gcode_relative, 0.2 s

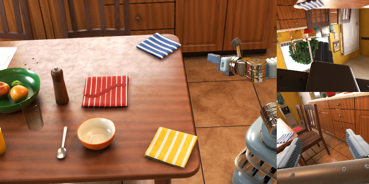R 306 -279 200, 98 18 -7, 18 -98 -8, 94. L 301 368 197, 95 -15 -28, 24 92 31, 0. Camera -478 1533 1195, 55 -54 -64, -72 -69 -4

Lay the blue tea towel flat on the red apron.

T1 G91 G1 X0.4 Y0.1 Z-0.1
T2 G91 G1 X35.8 Y-4.6 Z-5.1 A17.3 B2.3 C-6.2 S0.3
